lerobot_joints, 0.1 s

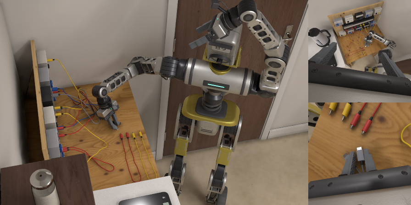R joints -47 35 53 109 79 -96 -93, 169 -464 23, 13 38 -91, 94 -34 -1, 22. L joints 155 1 -85 37 -22 93 -25, 273 -103 735, 4 -75 -67, -99 6 -12, 110. Torso joints 472. Base. Camera 1516 1 1646, -69 -14 -71, -24 97 5
{"right_j1.pos": -46.9, "right_j2.pos": 35.2, "right_j3.pos": 52.7, "right_j4.pos": 109.4, "right_j5.pos": 79.1, "right_j6.pos": -95.6, "right_j7.pos": -92.9, "right_grip.pos": 20, "left_j1.pos": 155.1, "left_j2.pos": 0.5, "left_j3.pos": -85.4, "left_j4.pos": 36.6, "left_j5.pos": -21.9, "left_j6.pos": 93.0, "left_j7.pos": -24.8, "left_grip.pos": 100, "t1.pos": 472.3, "forward.pos": 0.0, "left.pos": 0.0, "turn_left.pos": 0.0}

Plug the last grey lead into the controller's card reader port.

{"right_j1.pos": -46.9, "right_j2.pos": 35.2, "right_j3.pos": 52.7, "right_j4.pos": 109.4, "right_j5.pos": 79.1, "right_j6.pos": -95.6, "right_j7.pos": -92.9, "right_grip.pos": 20, "left_j1.pos": 155.1, "left_j2.pos": 0.5, "left_j3.pos": -85.4, "left_j4.pos": 36.6, "left_j5.pos": -21.9, "left_j6.pos": 93.0, "left_j7.pos": -24.8, "left_grip.pos": 100, "t1.pos": 472.3, "forward.pos": 0.0, "left.pos": 0.0, "turn_left.pos": 0.0}
